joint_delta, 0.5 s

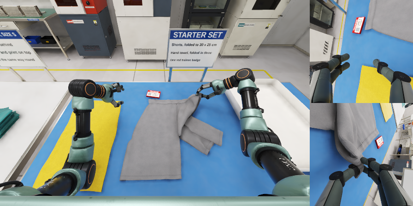R joints 40 24 64 66 -98 -59, 632 -272 99, 19 70 -69, 45 56 70, 0, tips 0 -6 146, 12 5 147, -12 5 148. L joints 19 8 116 26 -97 12, 580 191 139, 56 -32 -76, -82 -10 -56, 55, tips 0 37 146, 12 -36 147, -12 -36 147. Torso joints 659. Base. Head 0 50. Camera 131 -1 616, 64 0 -77, 0 -100 0

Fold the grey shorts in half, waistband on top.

R500502492501502493500t500525486i500482491m500480490 L497502502504501493501t500500500i500500500m500500500 B500500500
